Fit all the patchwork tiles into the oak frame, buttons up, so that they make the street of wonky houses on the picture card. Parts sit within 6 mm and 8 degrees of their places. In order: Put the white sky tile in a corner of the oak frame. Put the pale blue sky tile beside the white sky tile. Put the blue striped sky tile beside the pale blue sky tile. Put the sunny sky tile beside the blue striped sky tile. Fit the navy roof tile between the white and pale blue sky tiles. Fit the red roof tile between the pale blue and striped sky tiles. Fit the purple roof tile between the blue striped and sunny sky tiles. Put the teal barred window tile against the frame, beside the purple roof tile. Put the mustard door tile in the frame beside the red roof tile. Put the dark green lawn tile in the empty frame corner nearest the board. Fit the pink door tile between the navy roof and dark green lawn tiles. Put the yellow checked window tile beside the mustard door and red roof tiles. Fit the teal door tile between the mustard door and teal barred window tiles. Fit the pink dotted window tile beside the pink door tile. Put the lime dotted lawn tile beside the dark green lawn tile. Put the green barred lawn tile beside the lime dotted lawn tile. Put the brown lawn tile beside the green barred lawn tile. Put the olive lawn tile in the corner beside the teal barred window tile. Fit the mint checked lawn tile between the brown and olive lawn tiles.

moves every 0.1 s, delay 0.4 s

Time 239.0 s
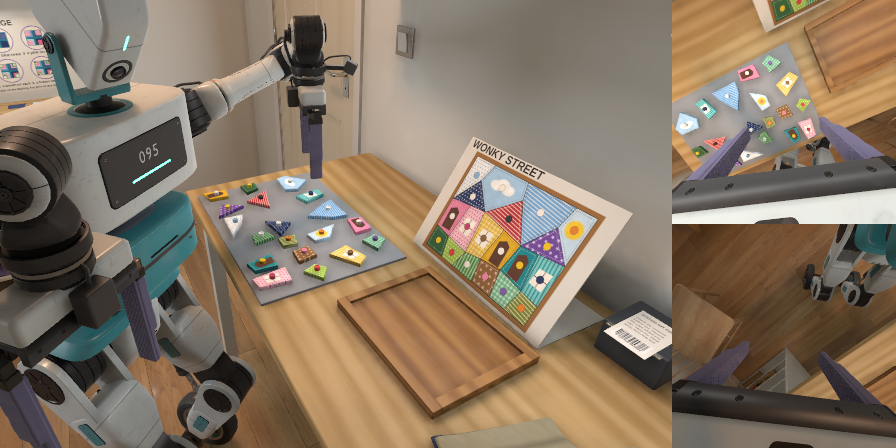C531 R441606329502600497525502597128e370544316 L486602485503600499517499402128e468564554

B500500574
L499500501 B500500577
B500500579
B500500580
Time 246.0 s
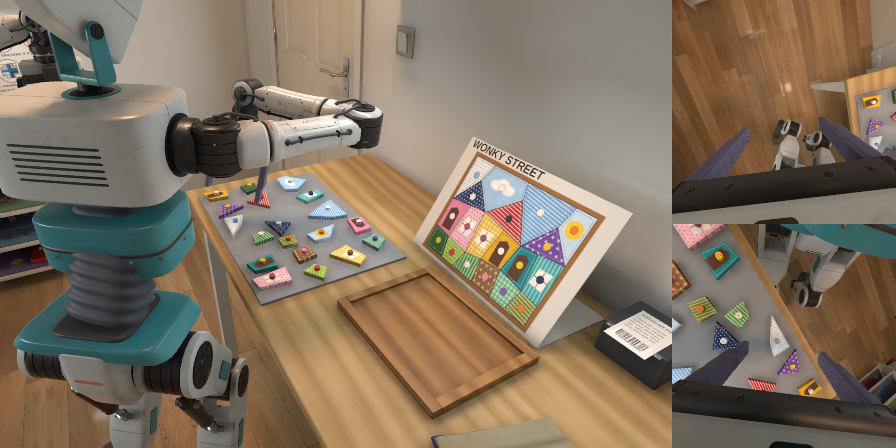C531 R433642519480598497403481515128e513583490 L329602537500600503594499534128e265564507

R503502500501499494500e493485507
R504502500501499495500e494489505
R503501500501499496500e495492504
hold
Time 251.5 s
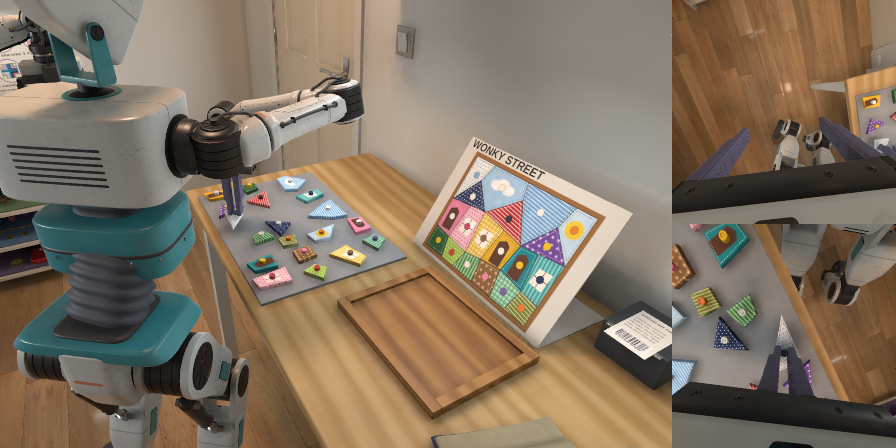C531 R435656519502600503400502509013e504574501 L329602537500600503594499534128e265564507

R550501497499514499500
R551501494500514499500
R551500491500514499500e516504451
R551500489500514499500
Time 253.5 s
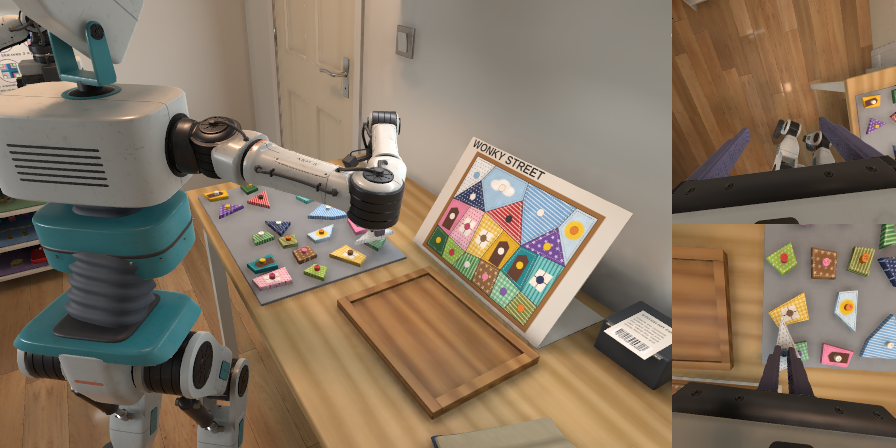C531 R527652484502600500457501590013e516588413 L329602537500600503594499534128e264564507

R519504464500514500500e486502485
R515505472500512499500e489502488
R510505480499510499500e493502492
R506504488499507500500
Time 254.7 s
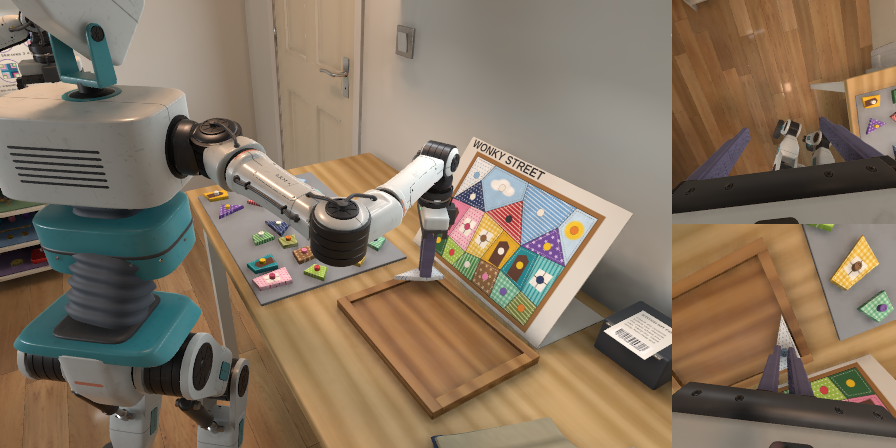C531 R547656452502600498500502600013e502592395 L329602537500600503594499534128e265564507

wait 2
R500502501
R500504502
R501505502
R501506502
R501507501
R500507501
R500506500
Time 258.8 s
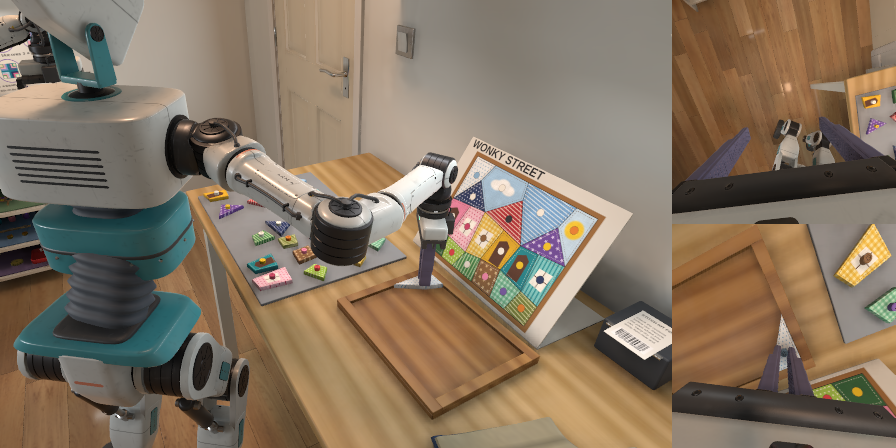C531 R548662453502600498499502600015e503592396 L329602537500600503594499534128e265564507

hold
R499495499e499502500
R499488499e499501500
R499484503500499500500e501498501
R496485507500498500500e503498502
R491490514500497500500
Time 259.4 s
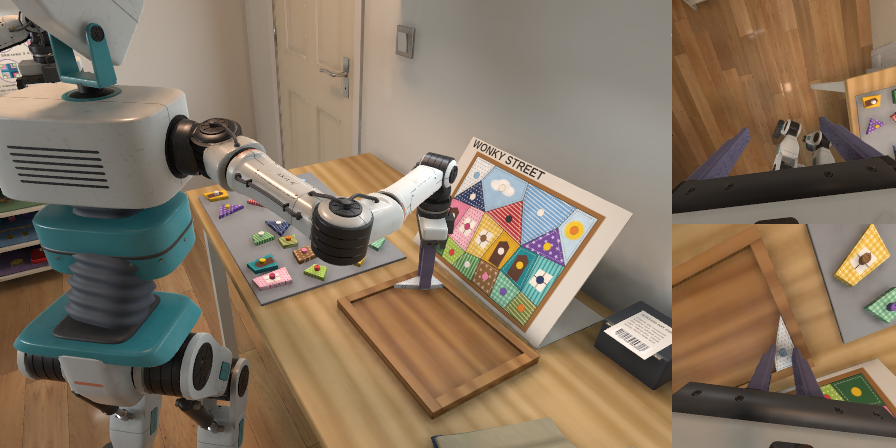C531 R548662453503600498499502600030e503592396 L329602537500600503594499534128e265564507

R487494520500497500500
R480498529500496500500
R474502537500495500500e513499516
R472502542500495500500e517499522
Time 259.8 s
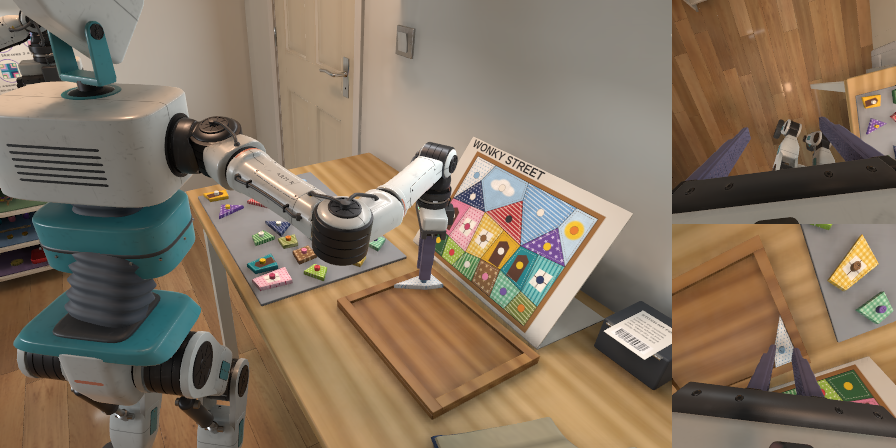C531 R546656455503600498498502600030e504592397 L329602537500600503594499534128e265564507

R471499545500495500500e520497527
R470499546500495501500e521495531
R469499547501495501500e520493534
R469500547501495500500e520490538
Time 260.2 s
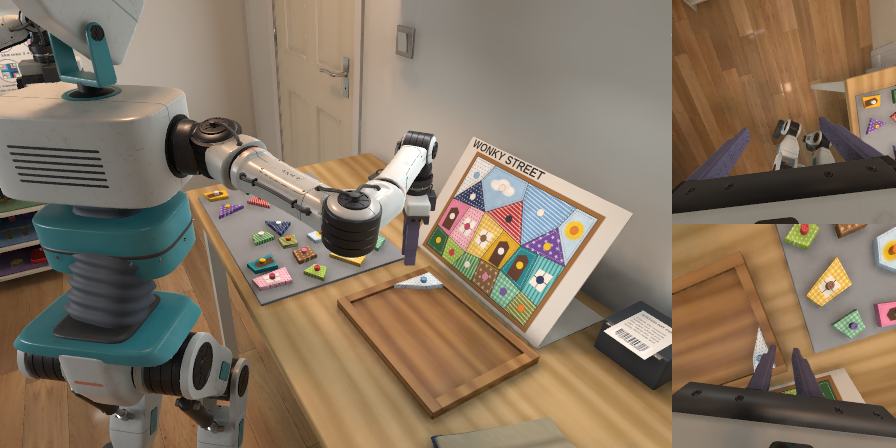C531 R537655469503600498491502600030e509591403 L329602537500600503594499534128e265564507

R469501547501495500500
R469501547500495501500
R470499547500495501500
R470500547501495501500
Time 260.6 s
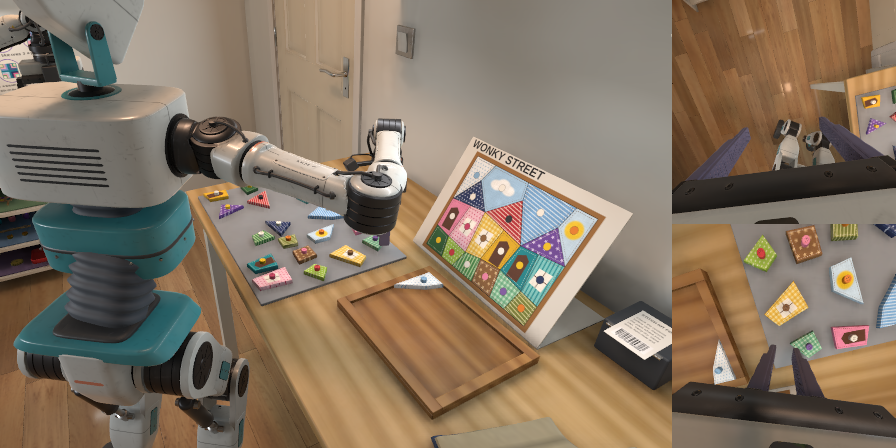C531 R524655489503600498483502599030e519587419 L329602537500600503594499534128e265564507

R470500546501495500500e505486552
R469499545501495500500e500485553
R468498545501495500500e496486552
R468498545501495500500
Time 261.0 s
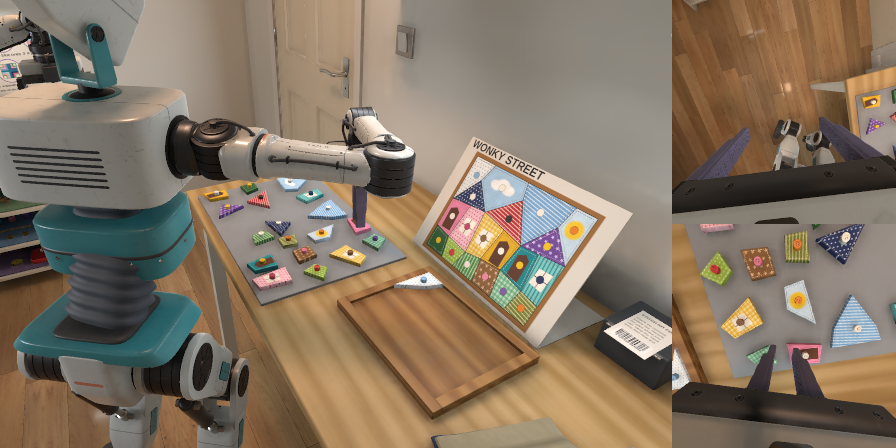C531 R512655507503600498477503597030e524583436 L329602537500600503594499534128e265564507

R469499546501495500500
R470500546501495501500
R471501545501495501500
R472500546501495500500
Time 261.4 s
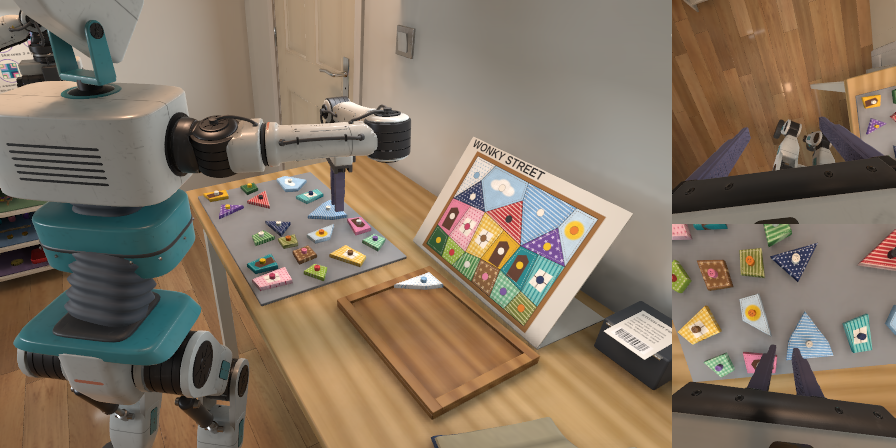C531 R496655529503600498469503595030e523576466 L329602537500600503594499534128e265564507

R472500547501495500500
R470499547501495500500
R469499546501495500500e465499542
R472499541501495500500e466499535
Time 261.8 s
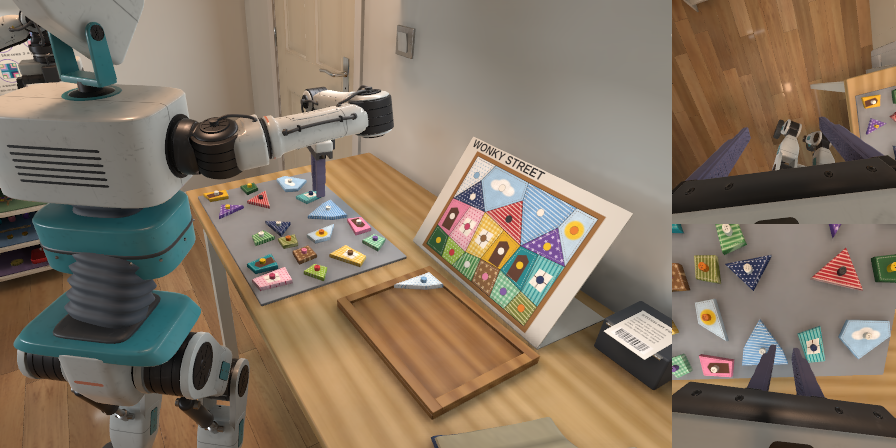C531 R485655547503600498463503593030e517574483 L329602537500600503594499534128e265564507

R478500534501495500500
R484501524501496500500
R489503515501496500500
R494507508501497500500
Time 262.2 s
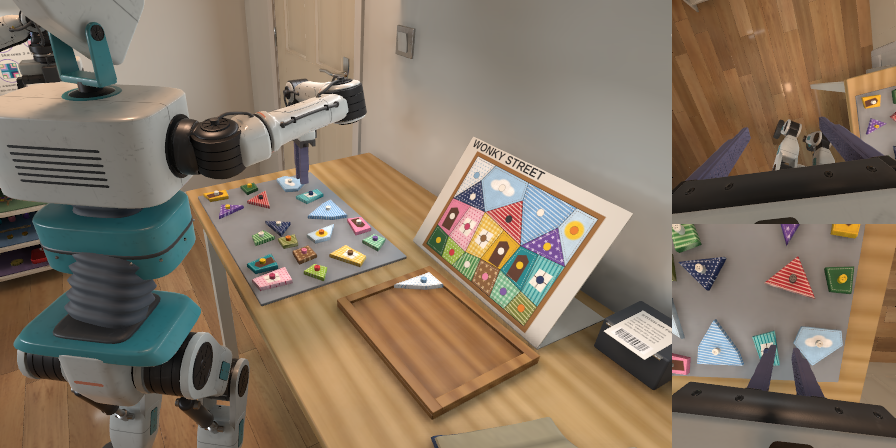C531 R472655567503600498456503590030e503574503 L329602537500600503594499534128e265564507

R497511503
R499513501
R500513501
R500511500
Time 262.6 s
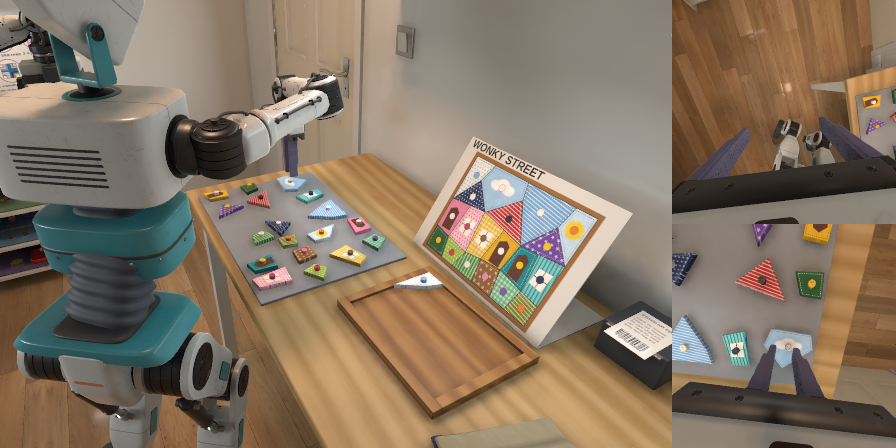C531 R463656579503600499449502586030e491576513 L329602537500600503594499534128e265564507

R500508499500499500500
hold
R500501500
hold
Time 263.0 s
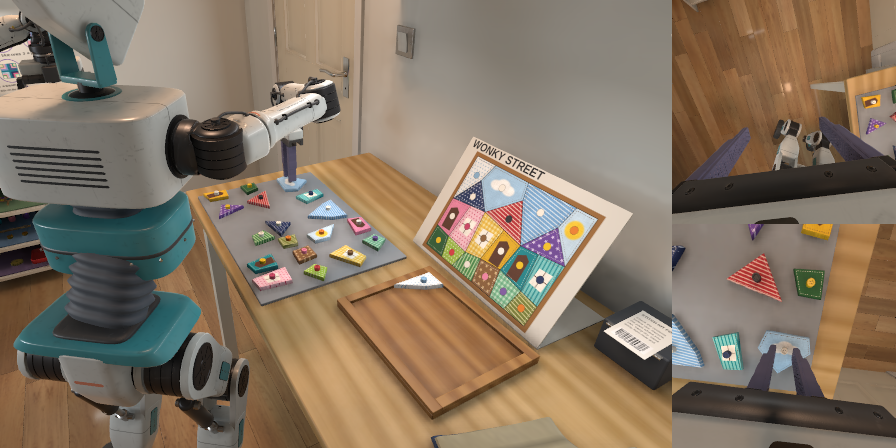C531 R463661579503600499449502586030e490578513 L329602537500600503594499534128e265564507

hold
R500500500500500500495
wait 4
R500500500500500500495
hold
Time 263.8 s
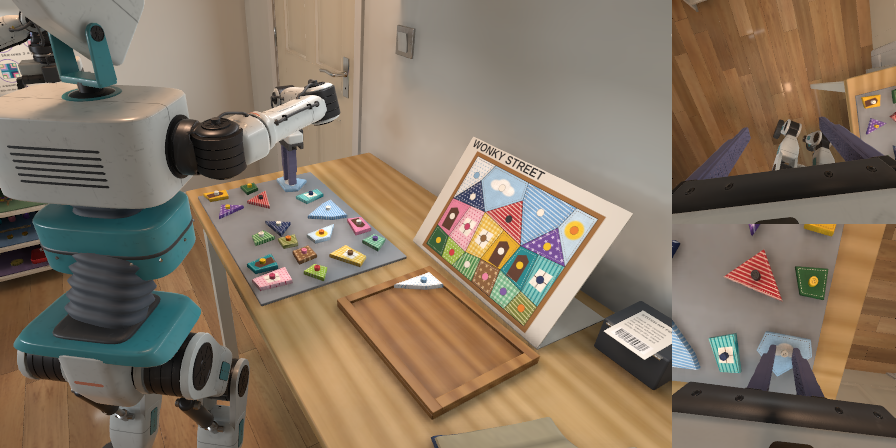C531 R463663579503600499448502585030e490579513 L329602537500600503594499534128e265564507

R500500500500500500495
hold
R500500500500500500495
hold
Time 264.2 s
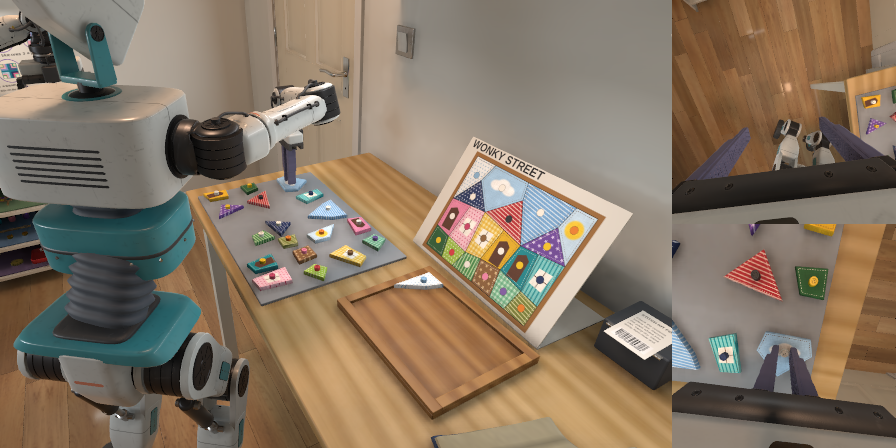C531 R463663579503600499448502585020e490579513 L329602537500600503594499534128e265564507

R500500500500500500496
hold
R500500500500500500496
hold
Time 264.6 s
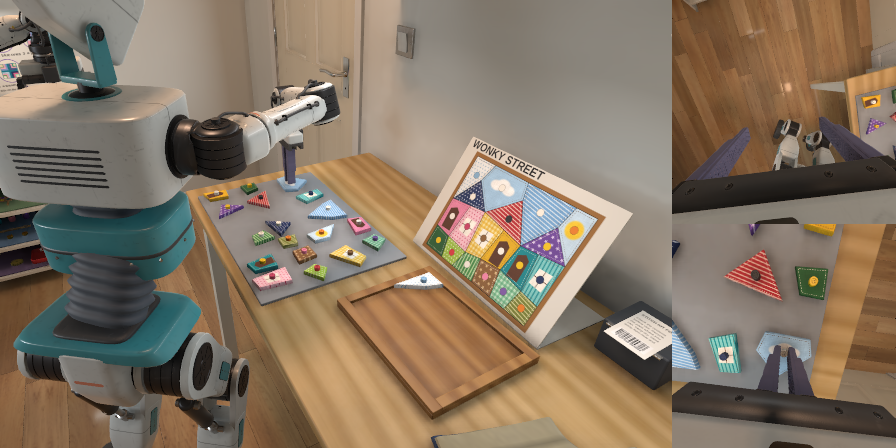C531 R463663579503600499448502585013e490579513 L329602537500600503594499534128e265564507

hold
R500493500
R500486500500501500500
R501482499500502500500
R503483497500504500500
R506485493500508500500
R509489488500512500500
R513494480499515500500
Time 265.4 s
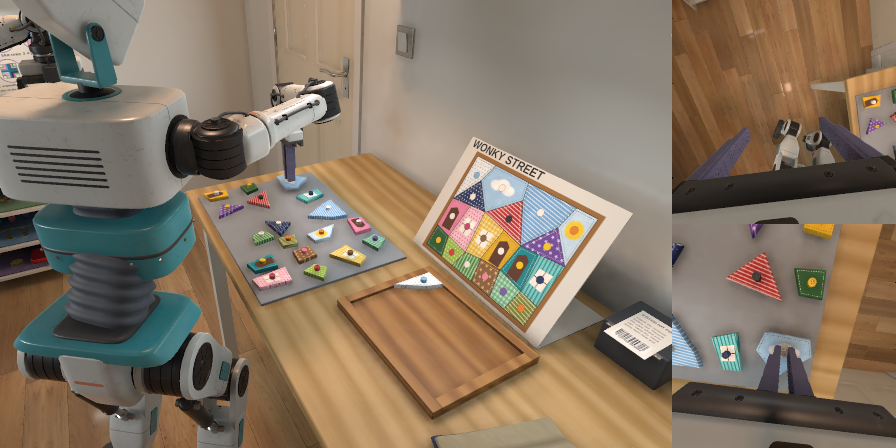C531 R463660579503600500449502586013e491578513 L329602537500600503594499534128e265564507

R516496474499518500500
R519499470500519500500
R521501468500519500500
R522501466499519501500
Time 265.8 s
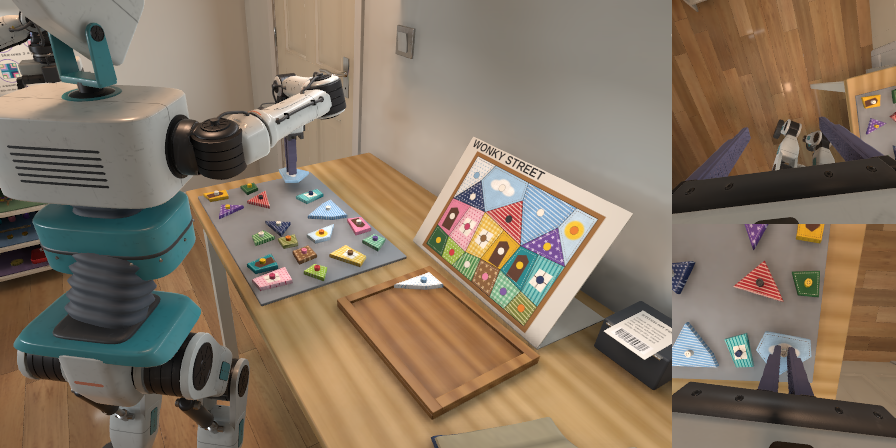C531 R465653576503600500459502591013e495574510 L329602537500600503594499534128e265564507

R522501465499519501500e523496469
R522499465499519500500
R521499466499519500500
R521500465499519500500
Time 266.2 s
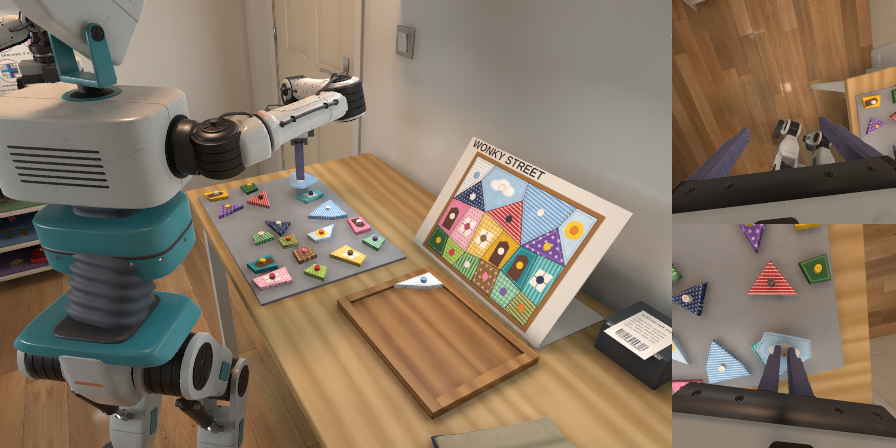C531 R472653564503600499486501599013e506573499 L329602537500600503594499534128e265564507

R521501466499519500500
R521502468499519500500
R521502470499519500500
R521501469499519500500
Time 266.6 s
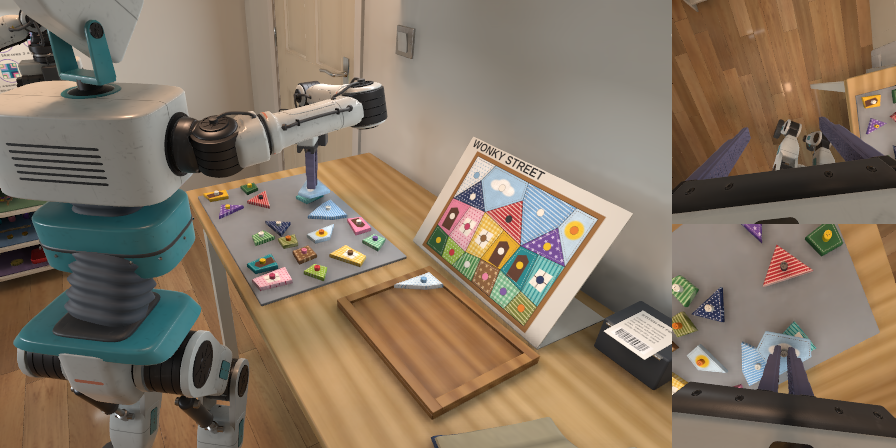C531 R481652549502600498516502599013e516572484 L329602537500600503594499534128e264563507

R520500468500519500500
R521499467500519500500
R522498467499519499500
R523499468499519500500
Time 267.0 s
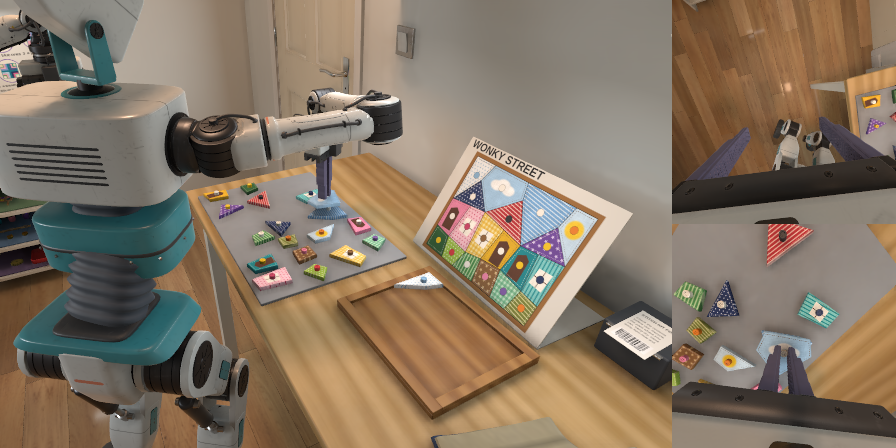C531 R490653535501600497544502590013e522575468 L329602537500600503594499534128e264563507

R523500468499519500500
R523499468500519500500e496514462
R522499467500519500500e493515463
R521500466499519500500e492514464
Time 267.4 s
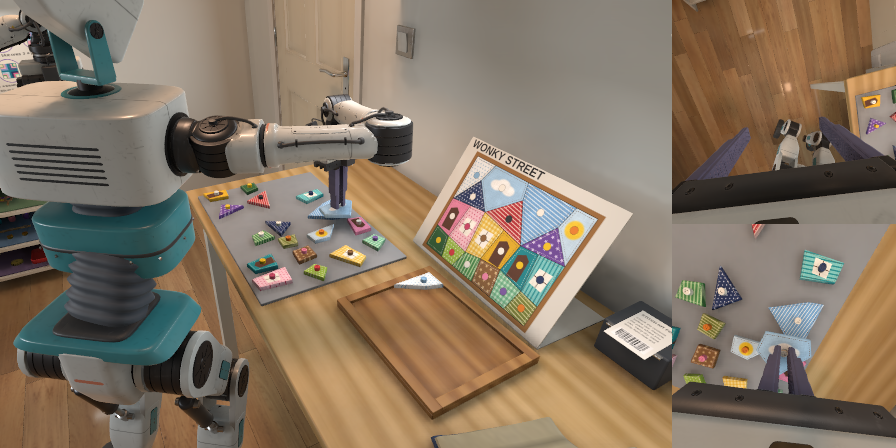C531 R500653522500600497568502573013e525578451 L329602537500600503594499534128e264563507

R521500466499519500500e490512466
R522501466499519499500e488512467
R522500468499519499500e487511470
R522501468499519500500
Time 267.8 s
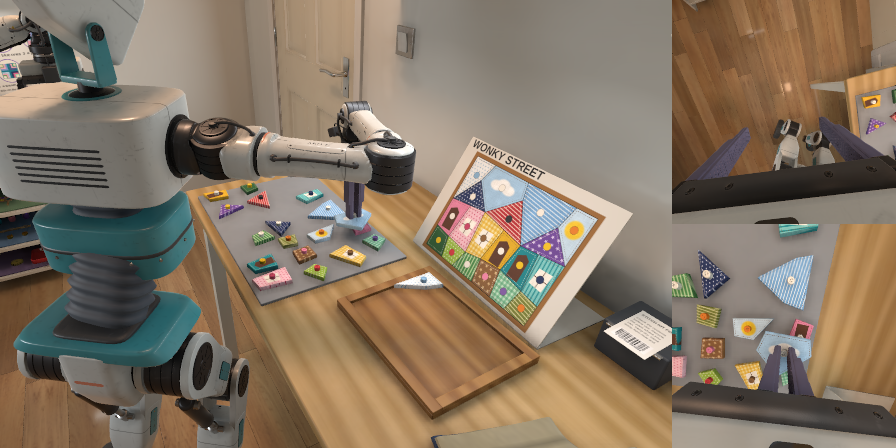C531 R510652508499600498586502550013e523584433 L329602537500600503594499534128e265564507

R522501467499519500500
R521500467500519500500
R520500468500519499500
R521500468499519499500e486508480
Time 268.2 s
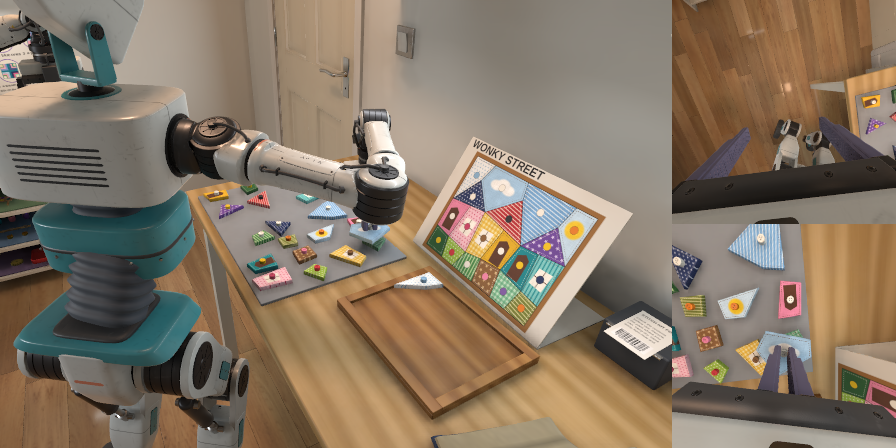C531 R521652493498600497598502519013e517591415 L329602537500600503594499534128e264563507

R522500468499519500500e486508482
R522500468500519500500e487506484
R522500468500519500500e488497484
R522499467499519500500e490490486
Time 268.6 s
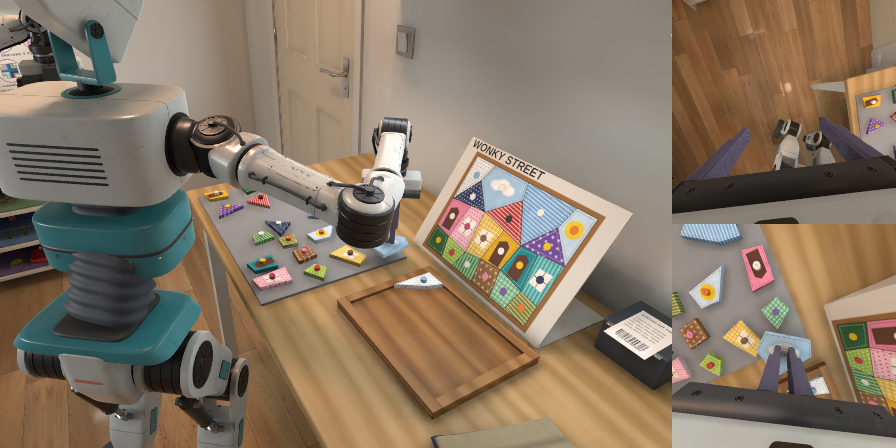C531 R530653479498600498599502490013e510594405 L329602537500600503594499534128e264564507

R523498468499518499500
R523501467500519499500
R522503466500519500500
R520504470499519500500e493503494
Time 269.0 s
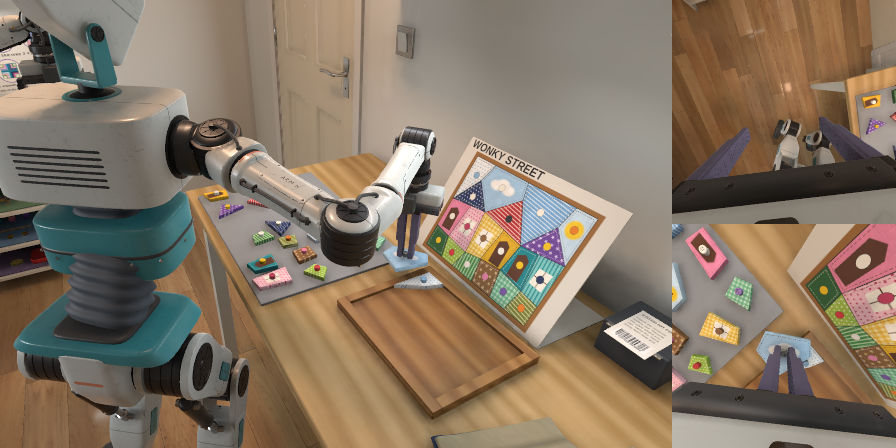C531 R541653465496600499592503462013e505593398 L329602537500600503594499534128e265564507

R517506475499518499500e495505496
R513507480499517499500
R510505484500514500500
R506504489500510500500
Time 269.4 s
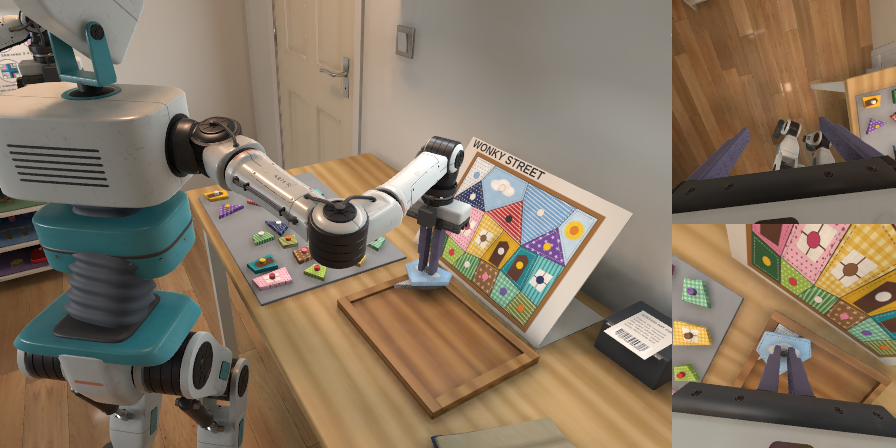C531 R552653451496600500577503437013e501593394 L329602537500600503594499534128e264564507

R503504494500506499500
R501502498
hold
R500500500
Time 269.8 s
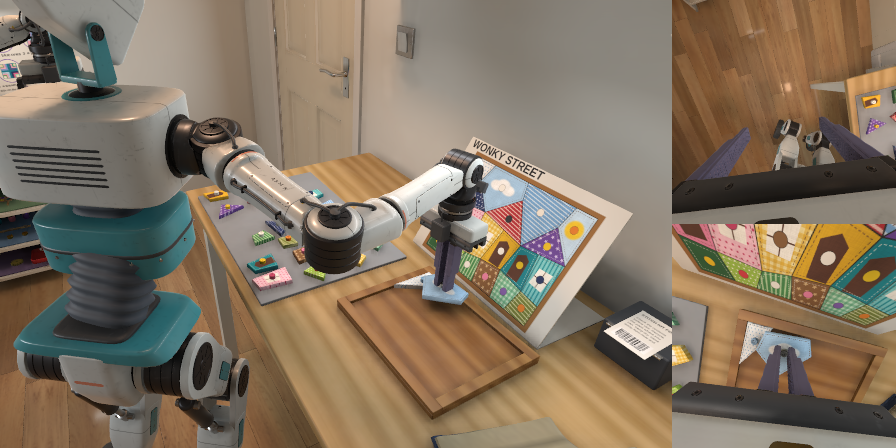C531 R557655444496600500562502422013e500594393 L329602537500600503594499534128e265564507

hold
hold
hold
hold
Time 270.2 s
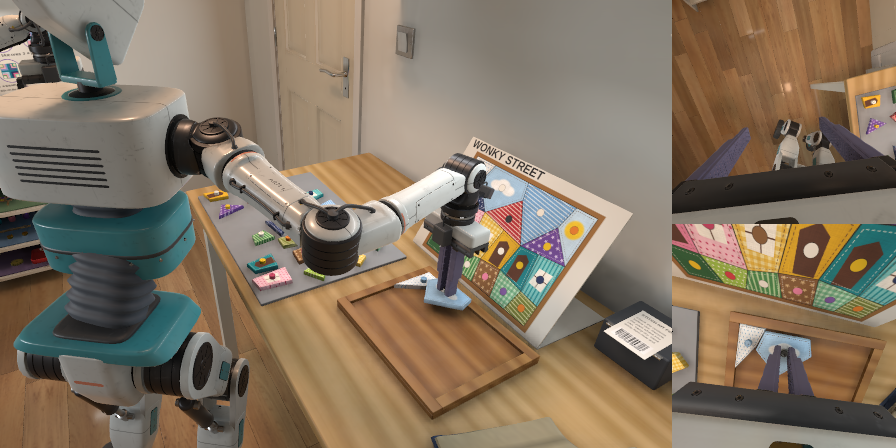C531 R558656442497600500558502418013e499594393 L329602537500600503594499534128e265564507

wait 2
R500502500
R500503501
R500504501
R500504501
R500504500
R500504500
R500504500
R500504500500501500500
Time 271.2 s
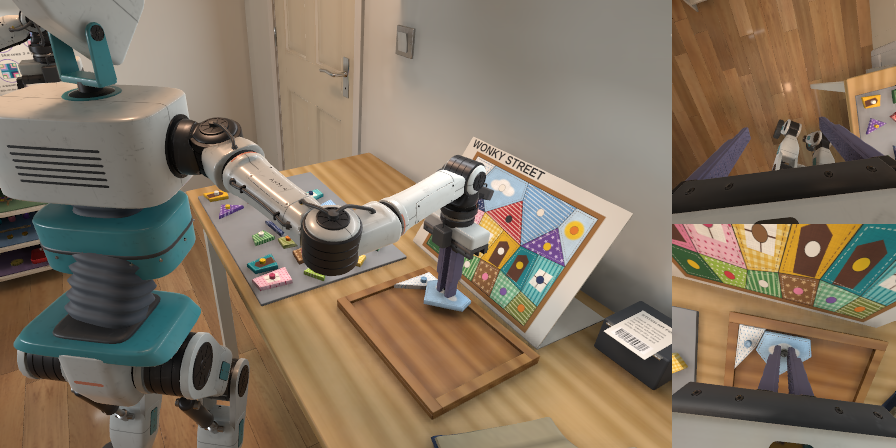C531 R558658442497600500558502418013e499594393 L329602537500600503594499534128e265564507

R500504500
R499504500
hold
R500501501
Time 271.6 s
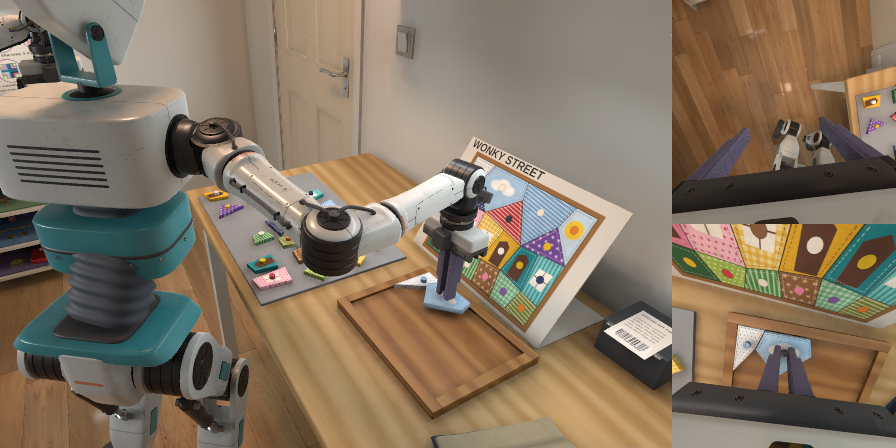C531 R558659442497600500558502418013e499594393 L329602537500600503594499534128e265564507

R501501502
R501501502
R500501501
R500501500
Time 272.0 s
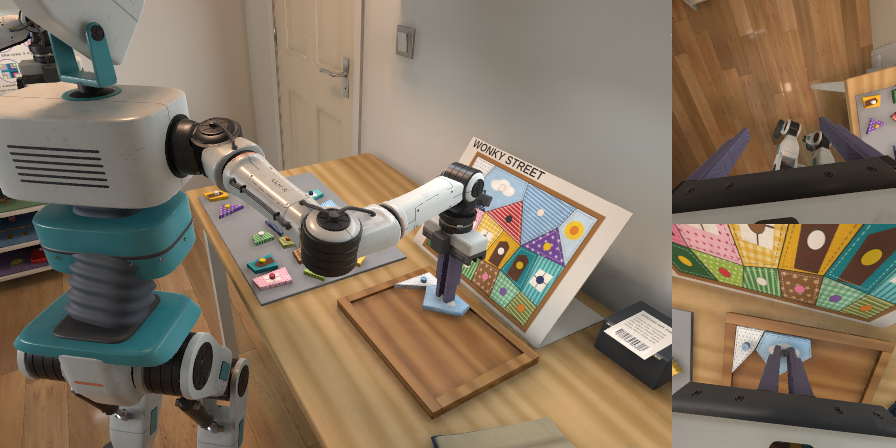C531 R558661442497600500557502418013e499595393 L329602537500600503594499534128e265564507

hold
hold
hold
hold
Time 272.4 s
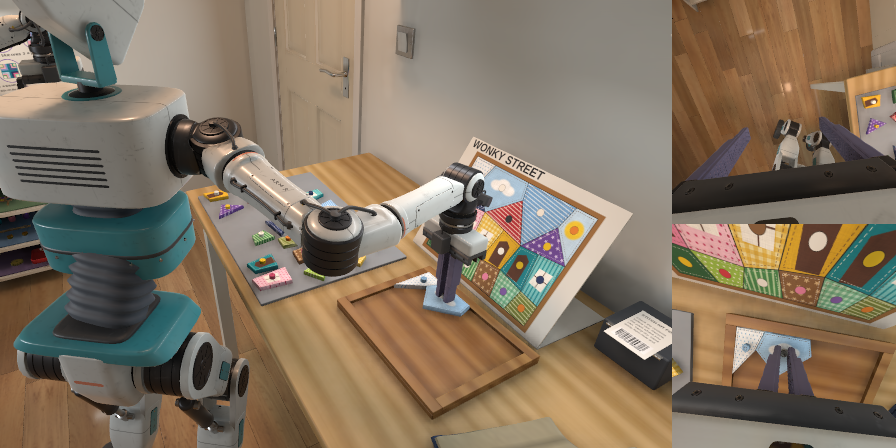C531 R558661443497600500557502418013e499595393 L329602537500600503594499534128e265564507

hold
hold
hold
R500500500500500500518
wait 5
R500494500e500502501
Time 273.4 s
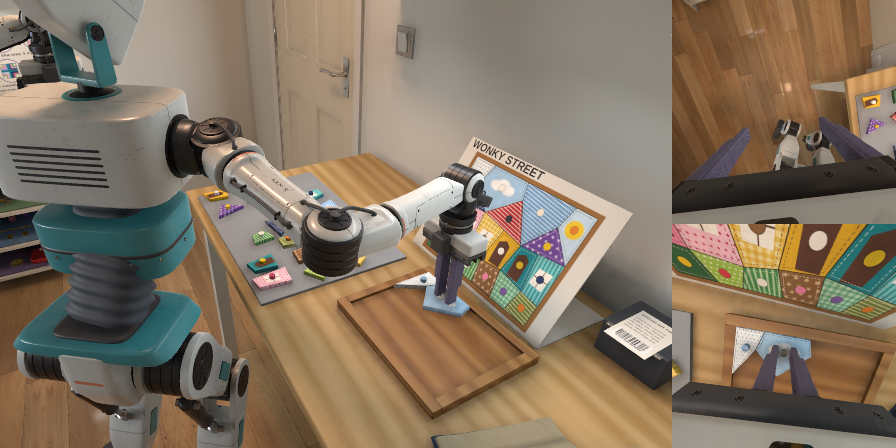C531 R558662443497600500557502418030e499595393 L329602537500600503594499534128e265564507

R500489500e501501501
R498487502500498500500
R496488506500496501500
R492490514500493500500
R487493521500491500500
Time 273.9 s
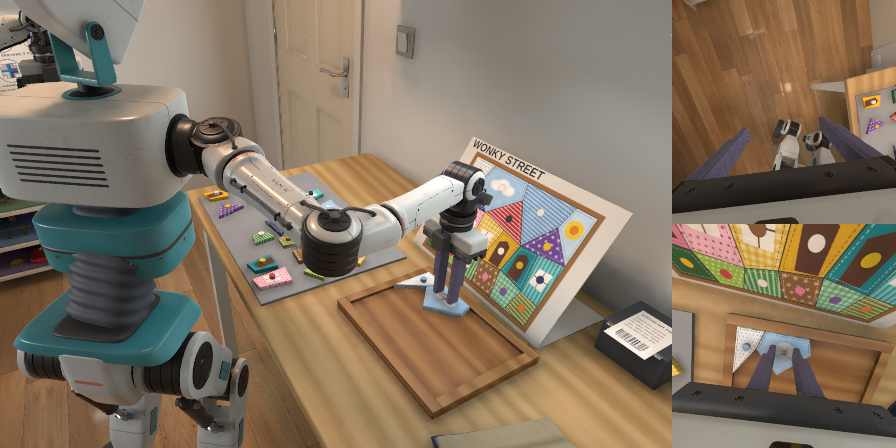C531 R558659443497600500557502418031e499595393 L329602537500600503594499534128e265564507

R481496530500489500500e506500507
R477498538500488500500e509501510
R473499544500488500500e513499513
R470499548500488501500e517499518
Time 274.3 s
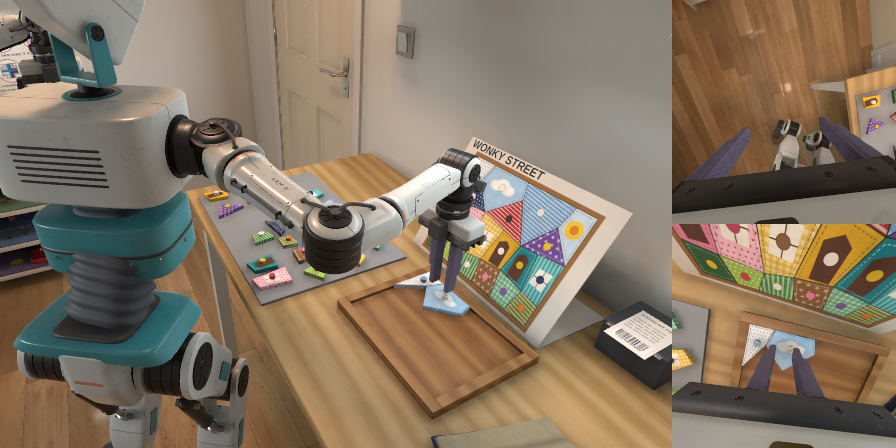C531 R555655447497600500563502423031e500594393 L329602537500600503594499534128e265564507

R469499548500487501500e518498520
R469500546500487500500e518496522
R469501546501488500500e519494526
R469501547501488501500e520492530
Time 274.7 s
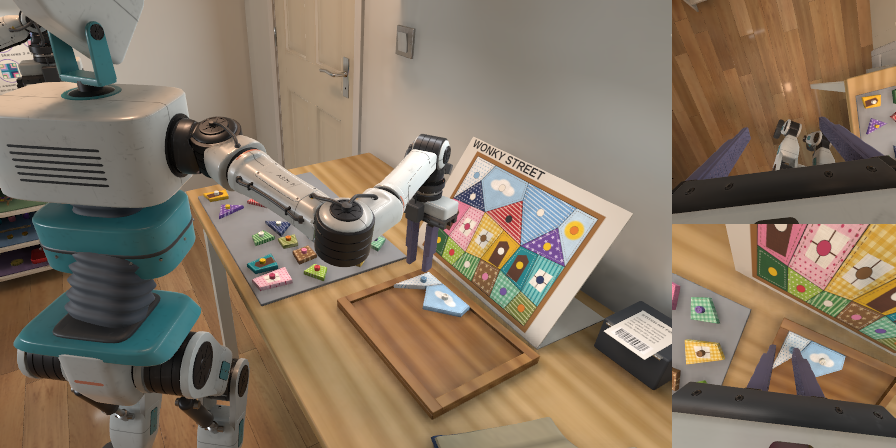C531 R544654464497600499576501435031e504593397 L329602537500600503594499534128e265564507

R468501545500488501500e520491534
R468500545501487501500e519490537
R470502545501487501500
R471503546500488500500
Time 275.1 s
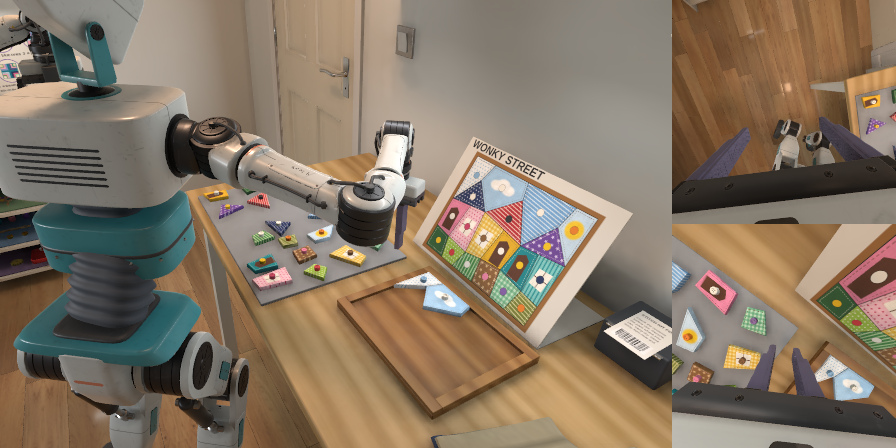C531 R528654487498600498588501453031e515591411 L329602537500600503594499534128e265564507

R471502548501488500500
R470501548501487501500
R469500547501487501500
R470499546501488500500
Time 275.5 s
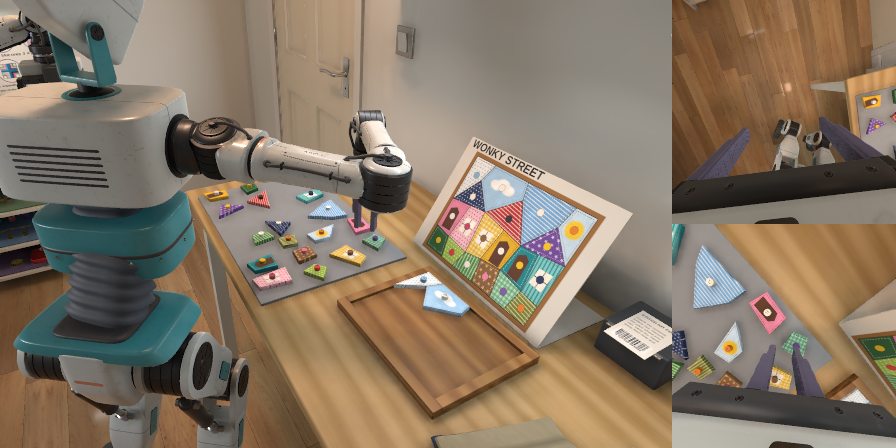C531 R515655504497600498595502469031e521587425 L329602537500600503594499534128e265564507

R473499540501488500500e496487547
R478499533501488500500
R486500524501489500500
R491503516501491501500
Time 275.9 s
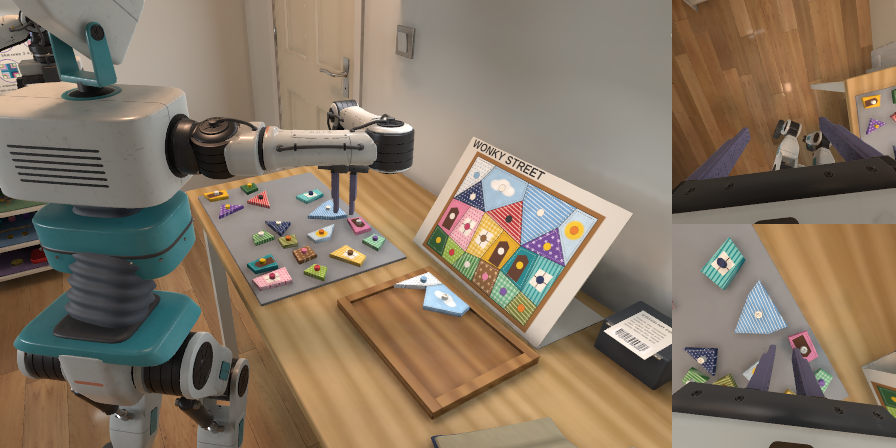C531 R501655525498600497599502488031e525580449 L329602537500600503594499534128e265564507

R496507509501493501500
R499510504500495500500
R500513500
R500514499
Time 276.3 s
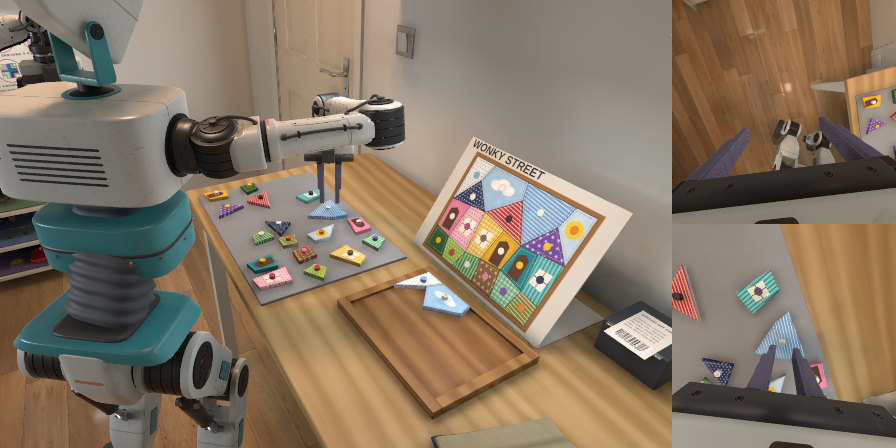C531 R492656538498600497600502506031e522575468 L329602537500600503594499534128e265564507

R501511500
R501506500
R500502500
R500501500
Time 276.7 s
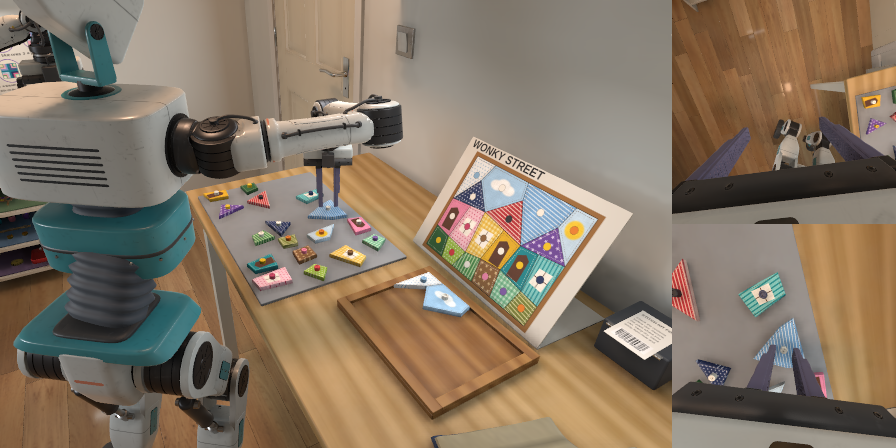C531 R492660539498600497599502511031e522576470 L329602537500600503594499534128e265564507

hold
hold
R500500500500500500495
hold
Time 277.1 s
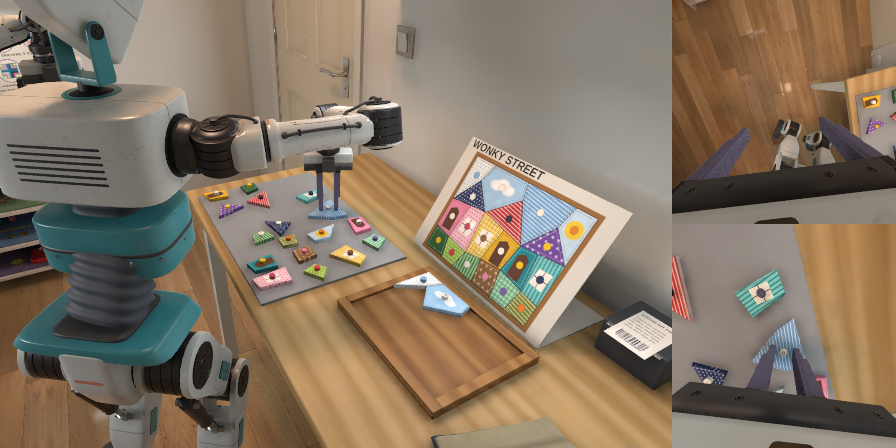C531 R492663539498600497599502511031e522577470 L329602537500600503594499534128e265564507

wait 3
R500500500500500500495
hold
R500500500500500500495
hold
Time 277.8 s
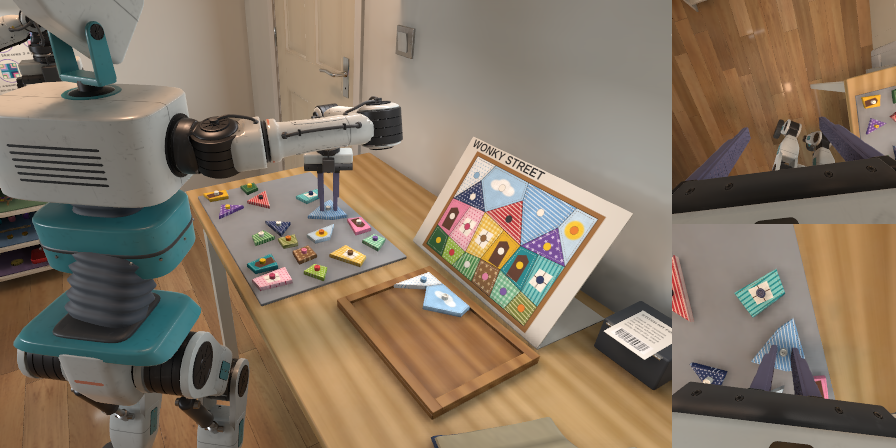C531 R492663539498600497599502511026e522577470 L329602537500600503594499534128e265564507

R500500500500500500495
hold
R500500500500500500496
hold
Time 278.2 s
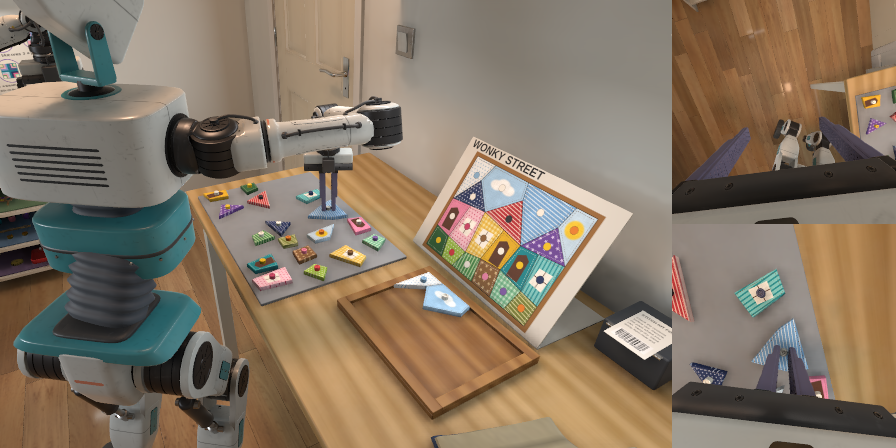C531 R492663539498600497599502511016e522577470 L329602537500600503594499534128e265564507

R500500500500500500496
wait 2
R499493500
R499486500
R501483498
R503483495
R507485488
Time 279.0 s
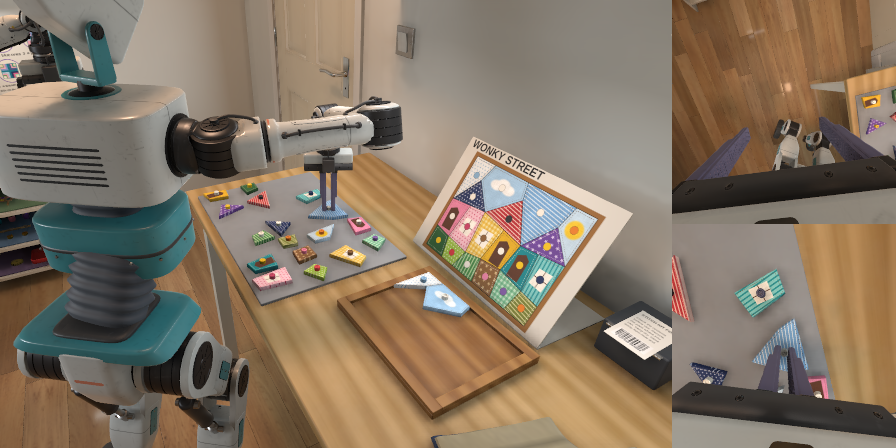C531 R492662539498600497599502511013e522577470 L329602537500600503594499534128e265564507

R512488481
R517493472
R522497464
R525499458
